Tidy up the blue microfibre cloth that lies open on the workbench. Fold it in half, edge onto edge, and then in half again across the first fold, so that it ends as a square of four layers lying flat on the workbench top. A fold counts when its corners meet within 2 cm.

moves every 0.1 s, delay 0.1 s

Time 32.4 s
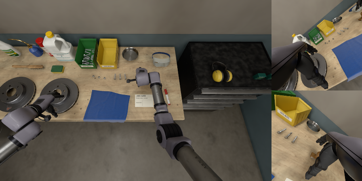C569 R504700352500600500501500600096t515488623i526605624m505606625r484606622l460602603e534637253 L387670294500600500499500400096t515512623i526395624m505394625r484394622l460398603e362595196

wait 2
Lr501511501l500502501
Lr504542494l505524507
Lr505564467l511553495
Lr504553447l512561468
Lr501525456l508541453
Lr500504477l502513464
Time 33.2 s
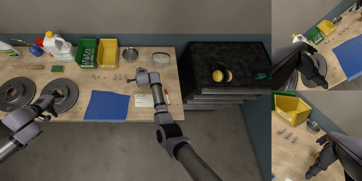C569 R504700352500600500501500600096t515488623i526605624m505606625r484606622l460602603e534637253 L387671294500600500499500400096t515512623i526395624m505394625r489457593l471450599e362595196

Lr500501493l499499484
Lr500500495l500499494
Ll500500496
Rr501490501l500498501
Rr504458494l505476507 Ll500500499
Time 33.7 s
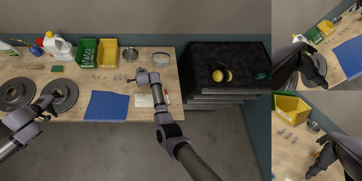C569 R504700353500600500501500600096t515488623i526605624m505606625r484606622l460602603e534637253 L387671294500600500499500400096t515512623i526395624m505394625r489461567l473463561e362595196

Rr505436467l511447495
Rr504447447l512439468
Rr501475456l508459453
Rr500495477l502487464
Rr500499493l499501484
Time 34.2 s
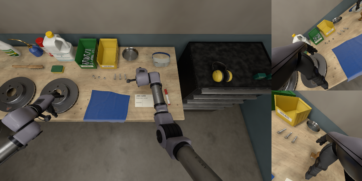C569 R504700353500600500501500600096t515488623i526605624m505606625r489540575l473537578e534637253 L387671294500600500499500400096t515512623i526395624m505394625r489460567l473463560e362595196

Rr500500494l500501494
R507494508505502499500t500503501i500497501m500496500r500501496l500500496 L493500503500499502500t500497501i500503501m500504500
R517485521513504497500t500507501i499493501m500493500 L483501507501499505500t500493501i499507501m500507500
R526477531519506496500t500510501i499490501m500490500l500500499 L476502509501498507500t500490501i499510501m500510500
R528470534523506496500t500511501i499489500m500489500 L473503510500498508500t500489501i499511500m500511500
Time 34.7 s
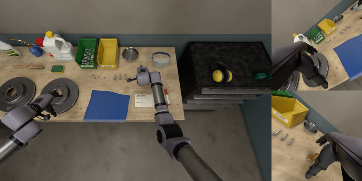C569 R508698357502600508503492600096t515490624i526602625m505603625r489540566l473537560e535638252 L384671295497600500500500400096t515510624i526398625m505397625r489460567l473463560e362597196

R528464534525505495500t500511500i499490500m500489500 L471504510499498508500t500489500i499510500m500511500
R528460532526503495500t500511500i499490500m500489500 L472504509499498508500t500489500i499510500m500511500
R525455529527501495500t500511500i499490500m500489500 L474505508498498508500t500489500i499510500m500511500
R523450526528500495500t500511500i499490500m500489500 L477507508498498507500t500489500i499510500m500511500
R519447522529497495500t500511500i499490500m500489500 L480509508497499506500t500489500i499510500m500512500
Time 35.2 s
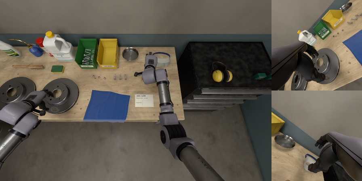C569 R522678375511586549508450586063t515507624i524585626m505586625r489540566l473537560e539639252 L369673300484599498504499400063t515493624i524415626m505414625r489460567l473463560e367608196

R515444519529494495500t500510500i499489500m500488500 L482511508495500505500t500490500i499511500m500512500
R509444513528492494500t500509500i499489500m500489500 L488513509494501504500t500491500i499511500m500511500
R503443509527489494500t500508500i499494500m500495500 L492513510494502503500t500492500i499506500m500505500
R499454503521489494500t500503500i500496500m500497500 L496511508495502502500t500497500i500504500m500503500
R497468500514491495500t500503500 L500509506496502501500t500497500
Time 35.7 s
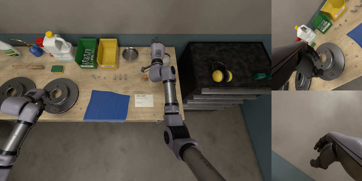C569 R528649385510551585493415552033t515522625i523570626m505570625r489540566l473537560e544640251 L361678304476597490503491400032t515478625i523430626m505431625r489460567l473463560e377623203

R496479498510493497500t500504499i500496499m500496499r500500499l500500499 L502507505496502500500t500496499i500504499m500504499r500500499l500500499
R496481498509493497500t500501500i500499500m500499500r500501500l500501500e500501499 L503506505497502500500t500499500i500501500m500501500l500499500
R496481498508493497500t500501500r500501500e498500499 L503505506497502500500t500499500
R492479495509490495500r500500501 L505507507496504499500
R487474492511485492500i500501500 L511510512495506498500i500499500m500499500
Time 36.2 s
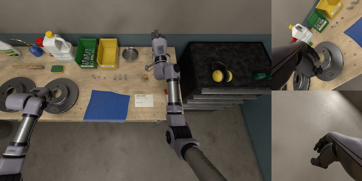C569 R526635385500533594481407532027t515525624i522568626m505568625r489540566l473538560e545640251 L361682307476596485500484401027t515475624i522432626m505433625r489460566l473462560e383629210

R483473488512481489500l500499500 L520513517493509496500l500501500
R479478485510478488500 L526512520493511495500
R478486484506477487500 L531509523493514495500
R479494482502477485500 L537508524494516494500
R482502482498478484500 L542504527495517493500
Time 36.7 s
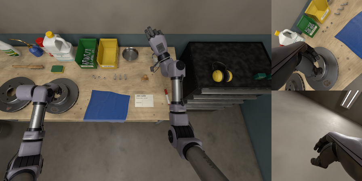C569 R516623378472519594457410506028t515525624i522569626m505568625r489540567l473537560e548640252 L372688315479595478481473405028t515475624i522432626m505432625r489460566l473463560e395637225

R484509481495479484500 L544500527495518492500
R487515481491480483500 L549496529496521492500
R492519482488482482500 L552492530497522492500
R497522482486484481500 L555488529498523492500
R502524483484487481500 L555484528500524492500
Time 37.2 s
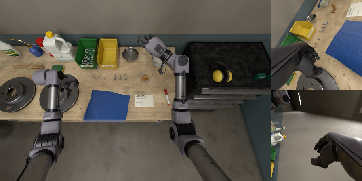C569 R507629368450541577432427495028t515525624i522569626m505568625r489540567l473537560e549638255 L396688329484596477446471421028t515475624i522431626m505432625r489460566l473463560e411638246

R507524483482490482500 L555480527501524492500
R511524482481492482500 L555477525501524492500
R516523482479494481500 L557473524502525492500
R519519483479496481500 L555472521503525492500
R521517482479498482500 L553470518503525493500
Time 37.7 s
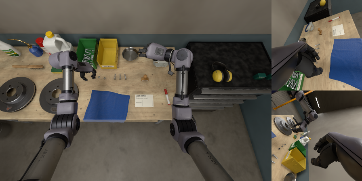C569 R512643358458576549412452501028t515525624i522569626m505568625r489540567l473537560e549635259 L426677343488598484414482452028t515475624i522431626m505432625r489460566l473463560e427630264

R522514482479500483500 L551469516504525493500
R523511483480502484500 L548469513504523494500
R523508483481503484500 L545469511504522494500
R523505483482504485500 L544468509504521495500
R522503484484505486500 L539470506504520495500
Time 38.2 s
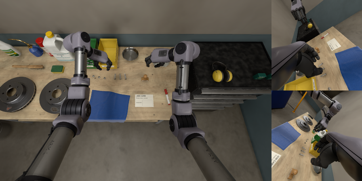C569 R525651347485597517403482514028t515525624i522569626m505568625r489540567l473537560e548632263 L452661351495600495400495492028t515475624i522431626m505432625r489460566l473463560e441618277

R517501487487504489500 L530477503503516496500
R509500493 L516487502
hold
L499501500500500500500
hold
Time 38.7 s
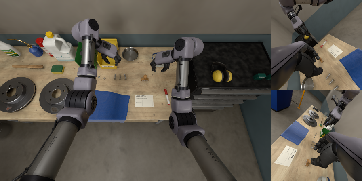C569 R532652341500600500402500521028t515525624i522569626m505568625r489540567l473537560e547630265 L464652353500600500401500514028t515475624i522431626m505432625r489460566l473463560e448611281

L500500500
hold
hold
B499503500
B497511500
B493525501
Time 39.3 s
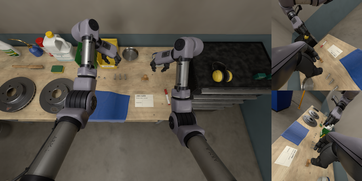C569 R532652342500600500402500521028t515525624i522569626m505568625r489540567l473537560e547630265 L465652353500600500401500514028t515475624i522431626m505432625r489460566l473463560e448611281

B489539501
B485550502
B483557502
B483560502
B483559501
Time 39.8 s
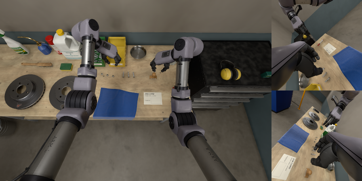C569 R532652342500600500402500521028t515525624i522569626m505568625r489540567l473537560e547630265 L465652353500600500401500514028t515475624i522431626m505432625r489460566l473463560e448611281

B484555501
B486549501
B490536502
B494522501
B497509500
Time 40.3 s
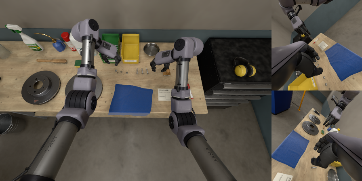C569 R532652341500600500402500521028t515525624i522569626m505568625r489540567l473537560e547630265 L464652353500600500401500514028t515475624i522431626m505432625r489460566l473463560e448611281

hold
hold
hold
hold
hold
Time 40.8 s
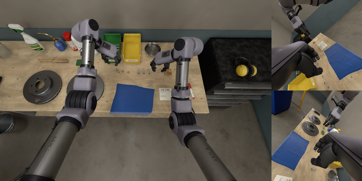C569 R532652342500600500402500521028t515525624i522569626m505568625r489540567l473537560e547630265 L464652353500600500401500514028t515475624i522431626m505432625r489460566l473463560e448611281

hold
R500503500 L500503500
R500507500e500507500 L500507500e500507500
R500512500e500513500 L500512500e500513500
R500516500e500518501 L500517499e500519500
R500519500e500520500 L500519500e500520500
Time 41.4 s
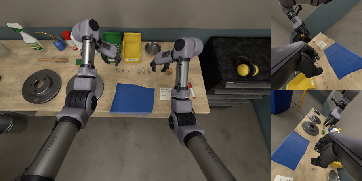C569 R532652341500600500402500521028t515525624i522569626m505568625r489540567l473537560e547629265 L464652353500600500401500514028t515475624i522431626m505432625r489460566l473463560e448610281

R500525500e500523499 L500525500e500522500
R500529499e500524498 L500528500e500522500
R500526500e500523499 L500526500e500522500
R500522500e500521500 L500522500e500522500
R500520501e500521500 L500520500e500522500
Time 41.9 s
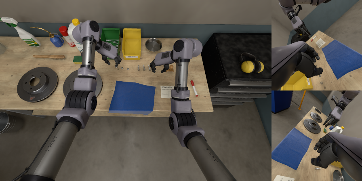C569 R532654341500600500402500520028t515525624i522569626m505568625r489540567l473537560e547629265 L464654353500600500401500514028t515475624i522431626m505432625r489460566l473463560e448610281

R500521500e500521500 L500521500e500521500
R500520500e500521500 L500521500e500521500
R500522500e500522500 L500522500e500522500
R500520500e500521500 L500520500e500521500
R500522500e500522500 L500522500e500521500
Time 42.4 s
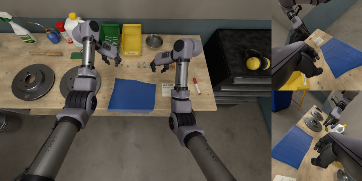C569 R532654342500600500402500521028t515525624i522569626m505568625r489540567l473537560e547629265 L464654353500600500401500514028t515475624i522431626m505432625r489460566l473463560e448610281

R500521500e500521500 L500521500e500521500
R500521500e500521500 L500520500e500521500
R500520500e500521500 L500519500e500521500
R500521500e500521500 L500521500e500521500
R500521500e500521500 L500521500e500521500
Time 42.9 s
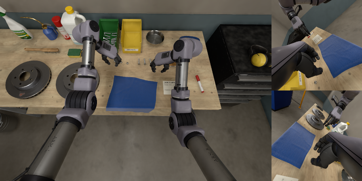C569 R532654342500600500402500521028t515525624i522569626m505568625r489540567l473537560e547629265 L464653353500600500401500514028t515475624i522431626m505432625r489460566l473463560e448610281

R500522500e500522500 L500522500e500521500
R500521500e500522500 L500522500e500521500
R500521500e500522500 L500522500e500522500
R500520500e500521500 L500521500e500522500
R500521500e500521500 L500521500e500521500
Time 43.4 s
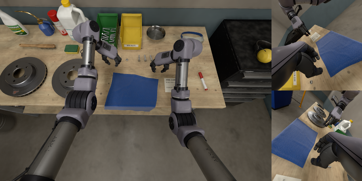C569 R532654342500600500402500521028t515525624i522569626m505568625r489540567l473537560e547629265 L464654353500600500401500514028t515475624i522431626m505432625r489460566l473463560e448610281

R500520500e500521500 L500520500e500521500
R500521500e500522500 L500520500e500521500
R500521500e500522500 L500521500e500522500
R500521500e500522500 L500521500e500522500
R500519500e500521501 L500519500e500522500
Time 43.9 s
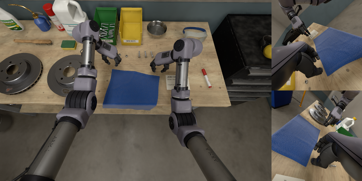C569 R532653342500600500402500521028t515525624i522569626m505568625r489540567l473537560e547629265 L464653353500600500401500514028t515475624i522431626m505432625r489460566l473463560e448610281

R500515500e500519501 L500515500e500519500
R500510500e500513501 L500510500e500513500
Re500506500 Le500506500
hold
hold
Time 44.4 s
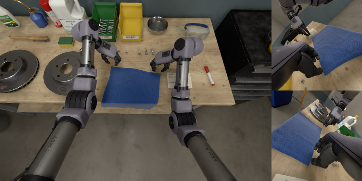C569 R532652341500600500402500521028t515525624i522569626m505568625r489540567l473537560e547630265 L464652353500600500401500514028t515475624i522431626m505432625r489460566l473463560e448611281

hold
R500507500 L500507500
R499513500 L500512500
R499518499 L501518500
R499520499 L501521500
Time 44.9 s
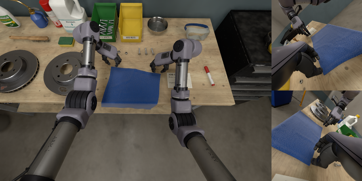C569 R532655342500600500402500520028t515525624i522569626m505568625r489540567l473537560e547630265 L464655353500600500401500514028t515475624i522431626m505432625r489460566l473463560e448611281

R500521500 L501521500
R500519500 L500518500
R500515500 L500514500
R500511500 L500511500
R500506501 L500506500
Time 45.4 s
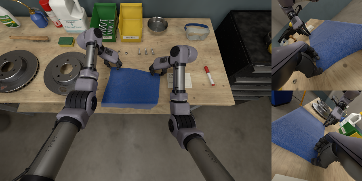C569 R532664341500600500402500520028t515525624i522569626m505568625r489540567l473537560e547632262 L465664353500600500401500514028t515475624i522431626m505432625r489460566l473463560e448611281

hold
R500500500
hold
hold
R500501500 L500501500
R500502500 L500502500
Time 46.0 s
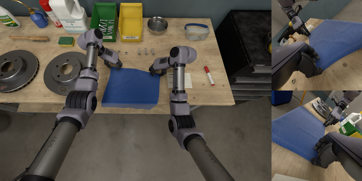C569 R532665341500600500402500521028t515525624i522569626m505568625r489540567l473537560e547633262 L465665353500600500401500514028t515475624i522431626m505432625r489460566l473463560e448611281

R500503500 L500503500
R500503500 L500503500
R500503500 L500503500
R500504500t500502500i500497500m500498500 L500503500t500498500i500503500m500501500
R499503500t500505500i499494500m500495500 L501503500t500495500i499506500m500505500
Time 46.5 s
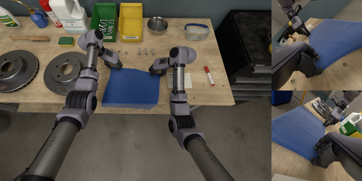C569 R532666342500600500402500520028t515525624i522568626m505568625r489540567l473537560e547633262 L465666353500600500401500514028t515475624i522432626m505432625r489460566l473463560e448611281

R498503500 L502503499t500495500
R497503499t500505500i499494500m500495500 L503503499t500495500i499506500
R497502499t500505500i499493500m500495500 L502503498t500495500i499507499m500505500
R497503499t500505500i499493500m500495500 L502503498t500495500i499507499m500505500
R497503500t500505500i499492499m500495500 L503503498t500495500i499507499
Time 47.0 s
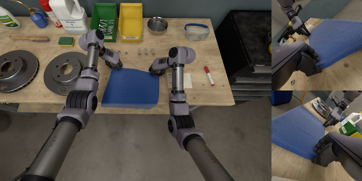C569 R531666342500600500402500520017t515530625i522562626m505563625r489540567l473537560e546633262 L466666353500600500401500514017t515469625i522438626m505437625r489460566l473463560e448611281

R498503499t500506500i499492499m500495500 L503503498t500495500i499506500m500505500
R498503499t500506500i499492499m500495500 L502503498t500494500i499506500m500505500
R498503499t500507499i499492499m500494500 L502503498t500493499i499507499m500505500
R497503499t500503499i500496499m500494500 L503503498t500497499i499508499m500506500
R498503499m500493499 Lm500506500
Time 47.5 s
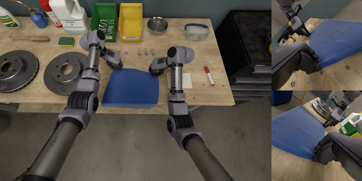C569 R529666342500600501402500520009t515532626i521555627m505556626r489540567l473537560e545632262 L467666353500600500401500514008t515467626i521444626m505443626r489460566l473463560e449612281

Rm500493499 Li500503499m500506500
Rm500493499 Lm500507499
Rt501511497i500495498m500496497r500500499 Lt501491498i499506498m500503498
Rt501516496i499492498m500494496r500500497l500500498 Lt502487497i499509498m500504497r500499498l500499498
Rt502517495i499492497m500494496 Lt502483495i499511497m500505496r500500497l500500497
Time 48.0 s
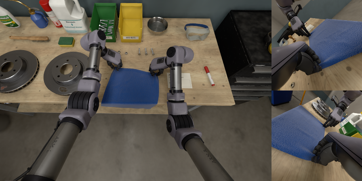C569 R528666342500600501402499520005t515532625i521553626m505551627r489540566l473537560e545632262 L468666353500600500401500514006t514468625i521445626m505448626r489460566l473463560e450612280

Rr500500497l500500497
Rr500500497 Lt502486496i499509497r500500497l500500498
R501502499r500500497l500500498 L499501499r500500497l500500498
R500497501500499499500r500500497l500500498 L498497500500498500500l500500498
R499491503501498499500r500500497l500500498 L497491500502497500500r500500497l500500498
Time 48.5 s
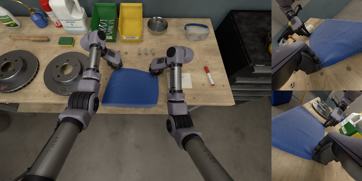C569 R529666342500600501402500521001t515536625i521553626m505551625r489540562l473537556e545632262 L468666353500600500401500514001t514464625i521449626m505449625r489460561l473462556e450612281

R497482508504496500500l500500498 L496483502504495500500t502486496l500500498
R495475512505494500500r500501497l500501498 L495476504505494500500r500499497l500499498
R493474516506492500500l500501498 L493474506506492500500m500506498l500499498
R492476519507491499500l500501498 L491475507507492500500r500499498l500499498
R491478522508491499500r500501499 L490478508507491500500t502485495r500499499
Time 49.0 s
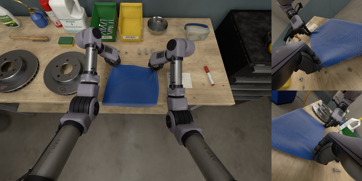C569 R527657347500600507401499512001t515536625i521552626m505551625r488541557l473538553e544627267 L466657355499600507400499505001t514464625i521449626m505448625r488459557l473462553e449617277

R491480524508492499500l500501499 L490481509507491500500m500506497r500499499l500499499
R491483526507492500500r500501499l500501499 L489483510507492500500r500498499
R490486527506493500500r500501499 L488486510506493500500l500499499
R490489526505494500500l500501499 L488489510505493500500l500499499
R491491525505495500500 L489491509505494500500
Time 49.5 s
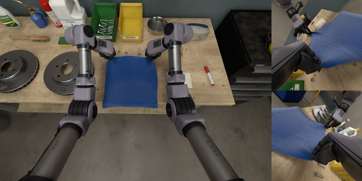C569 R522647360499598519400500497001t515536625i521553626m505551626r488542556l472539551e542615277 L460647360497598519401499490000t514464625i521449626m505449625r488457556l472461551e446620275

R493493521504496500500 L492494508504496500500
R494495516503497499500 L493496506503497500500
R496497509502498500500 L495497504
hold
hold
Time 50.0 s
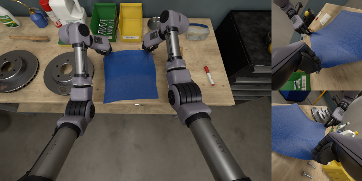C569 R518644370498597525400500490001t515536625i521553626m505551626r488543556l472540551e541601284 L456644364496597525402500482000t513464625i521449626m505449626r488457556l472460551e444620275

hold
hold
hold
R501500501
hold
hold
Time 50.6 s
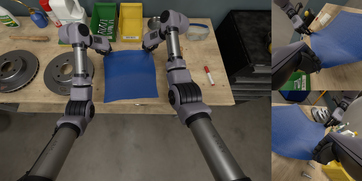C569 R518644370498597525400500490001t515536625i521553626m505551626r488543556l472540551e542602284 L456644364496597525402500482000t513464625i521449626m505449626r488457556l472460551e444620275

hold
L500500500
B497499500
B485498500
B471496500
B462496500
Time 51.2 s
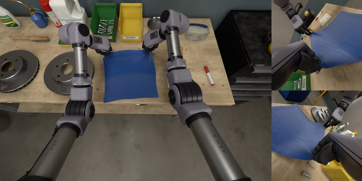C569 R518644371498597525400500490001t515536625i521553626m505551626r488543556l472540551e542601284 L456644364496597525402500482000t513464625i521449626m505449626r488457556l472460551e444620275

B465496500
B479498500
hold
hold
hold
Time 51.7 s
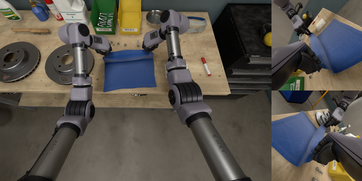C569 R518644370498597525400500490001t515536625i521553626m505551626r488543556l472540551e542601285 L456644363496597525402500482000t513464625i521449626m505449626r488457556l472460551e444620275

hold
hold
hold
hold
R500499497504500501500 L500499496504501500500
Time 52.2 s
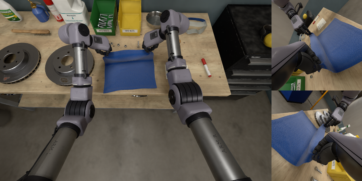C569 R518644370498597525400500490001t515536625i521553626m505551626r488543556l472540551e542601285 L456644364496597525402500482000t513464625i521449626m505449626r488457556l472460551e444620275

R501497492508500502500 L500497492508501500500
R501497485512500503500 L501496486512502500500
R502496482515499504500 L501496482516502500500
R502496480517499505500 L501496479518503500500
R502497478517499505500 L501498477518503500500
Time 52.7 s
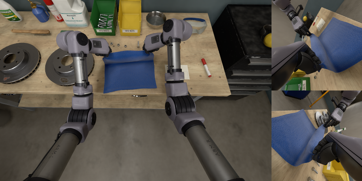C569 R519642366494591540401498490001t515536625i521553626m505551626r488543556l472540551e541617275 L456642359497591541401503485000t513464625i521449626m505449626r488457556l472460551e444629267

R502499476518499504500 L502499475518503500500
R503501474518499504500 L502501473517503500500
R503504470518498504500t501513496 L503504469518503500500
R504507468517498504500 L503508466518503500500
R504511465517498504500 L504511462517503500500
